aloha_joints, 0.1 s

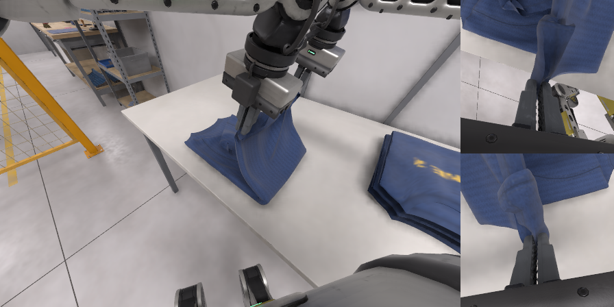R joints 132 55 -122 93 -72 78 88, 500 -306 215, 25 7 -97, 80 56 24, 4. L joints 119 -10 -93 81 -72 95 33, 364 -111 216, 20 14 -97, -81 -54 -24, 5. Torso joints 330. Base. Head -14 46. Camera 118 -20 404, 68 -17 -72, -25 -97 0
[2.083, -0.181, -1.623, 1.407, -1.252, 1.655, 0.578, 0.04, 2.295, 0.961, -2.131, 1.626, -1.255, 1.364, 1.538, 0.04, 0.330, 0.000, 0.000, 0.000, -0.248, 0.800]

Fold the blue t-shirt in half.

[2.083, -0.200, -1.619, 1.391, -1.254, 1.655, 0.564, 0.00, 2.307, 0.990, -2.134, 1.642, -1.265, 1.375, 1.537, 0.00, 0.330, 0.000, 0.000, 0.010, -0.248, 0.797]
